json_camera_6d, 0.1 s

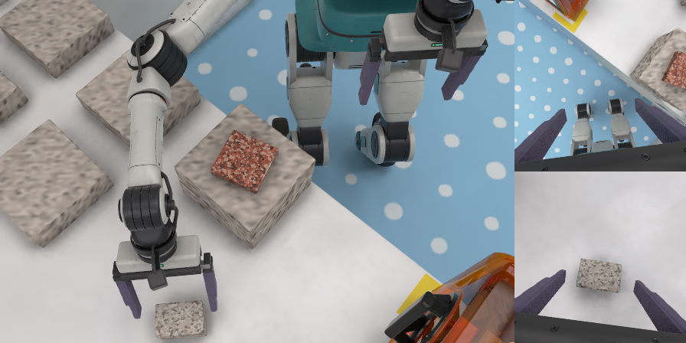R -149 245 882, 6 74 67, -100 9 -1, 128. L 245 -130 800, 2 41 91, -100 6 0, 128. Camera 990, -2 -41 -91
{"right": {"position": [-0.149, 0.245, 0.882], "rotation": [0.070, 0.664, -0.744, -0.996, 0.089, -0.014], "gripper": 0.128}, "left": {"position": [0.245, -0.130, 0.800], "rotation": [0.055, 0.908, -0.415, -0.998, 0.059, -0.003], "gripper": 0.128}}

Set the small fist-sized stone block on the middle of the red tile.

{"right": {"position": [-0.147, 0.267, 0.904], "rotation": [0.070, 0.662, -0.746, -0.996, 0.089, -0.015], "gripper": 0.128}, "left": {"position": [0.245, -0.130, 0.800], "rotation": [0.055, 0.908, -0.414, -0.998, 0.059, -0.003], "gripper": 0.128}}
